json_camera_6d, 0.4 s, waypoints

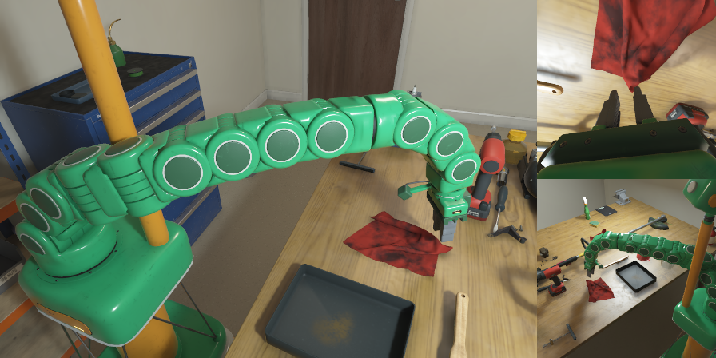R 415 123 834, 22 78 59, -4 -60 80, 26. Camera 1460, -6 -81 -58
{"arm": {"position": [0.415, 0.123, 0.834], "rotation": [-0.974, 0.201, 0.105, -0.038, -0.599, 0.800], "gripper": 0.026}}

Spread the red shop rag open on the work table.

{"arm": {"position": [0.406, 0.120, 0.832], "rotation": [-0.977, 0.190, 0.096, -0.039, -0.603, 0.796], "gripper": 0.026}}
